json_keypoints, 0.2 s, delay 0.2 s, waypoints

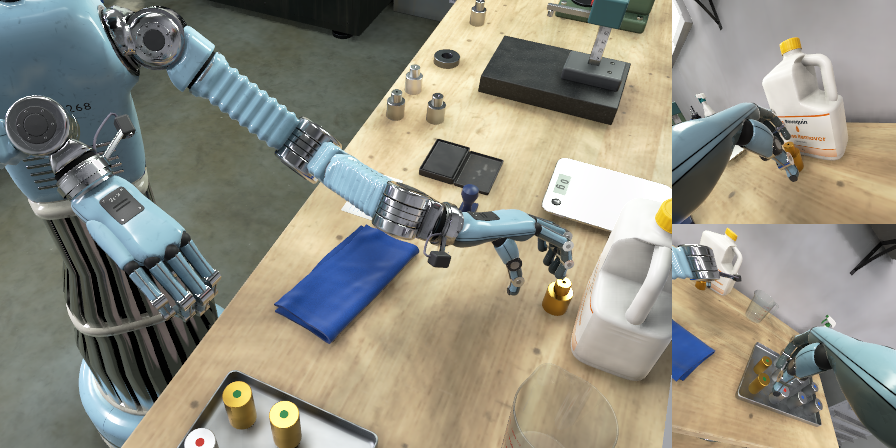R 515 141 214, 0 0 -100, 84 55 0, 30, tips 16 66 127, 25 112 127, 6 113 127, -11 113 122, -27 116 106. L 568 649 88, 41 20 -89, -1 -97 -23, 56, tips 16 -53 128, 25 -125 128, 7 -125 128, -11 -126 122, -27 -129 106. Camera 1033 177 825, -66 22 -72, 32 95 -1
{"right": {"points": [514.8, 140.9, 334.4, 494.0, 127.3, 214.3, 535.9, 154.9, 214.4], "thumb": [16.2, 65.9, 126.8], "index": [24.7, 112.5, 127.3], "middle": [6.3, 112.6, 126.9], "ring": [-11.3, 112.7, 122.2], "little": [-27.2, 116.0, 106.4]}, "left": {"points": [518.8, 624.4, 194.2, 567.5, 611.8, 78.8, 568.6, 685.7, 96.2], "thumb": [16.0, -52.7, 127.8], "index": [25.3, -125.3, 127.8], "middle": [6.5, -125.0, 127.7], "ring": [-11.1, -126.1, 122.5], "little": [-27.5, -128.9, 105.9]}}

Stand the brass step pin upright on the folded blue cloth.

{"right": {"points": [515.5, 140.7, 335.1, 494.5, 127.2, 215.1, 536.4, 154.7, 215.1], "thumb": [16.2, 65.7, 126.5], "index": [24.7, 114.1, 127.0], "middle": [6.3, 112.4, 126.9], "ring": [-11.2, 112.7, 122.1], "little": [-27.1, 116.2, 106.4]}, "left": {"points": [501.1, 640.9, 187.1, 568.0, 634.1, 80.8, 547.9, 706.2, 90.3], "thumb": [15.9, -52.7, 127.8], "index": [25.3, -125.5, 127.8], "middle": [6.6, -125.2, 127.7], "ring": [-11.0, -126.4, 122.5], "little": [-27.1, -129.0, 106.1]}}
